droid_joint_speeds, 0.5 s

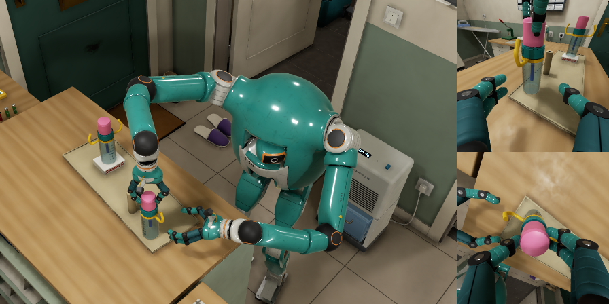R joints 123 58 -82 74 108 -98 113, 573 -183 189, 0 0 -100, 36 -93 0, 36, tips 0 -26 144, 12 28 146, -12 28 146. L joints 64 30 -27 95 -92 50 -126, 551 -87 110, 19 -95 -26, -98 -19 0, 84, tips 0 51 146, 12 -50 147, -12 -50 147. Torso joints 430. Base. Camera 1439 495 1500, -63 -31 -71, -49 87 6

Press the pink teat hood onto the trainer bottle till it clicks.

[0.02, -0.01, 0.01, -0.03, 0.00, -0.03, -0.01, 0.83, 0.000, 0.000, 0.000, 0.000, 0.000, 0.000, 0.000, 0.000, 0.000, 0.00, 0.00, 0.00, 0.00, 0.00, 0.00, 0.00, 0.33, 0.000, 0.000, 0.000, 0.000, 0.000, 0.000, 0.000, 0.000, 0.000, 0.000, 0.000, 0.000, 0.000]
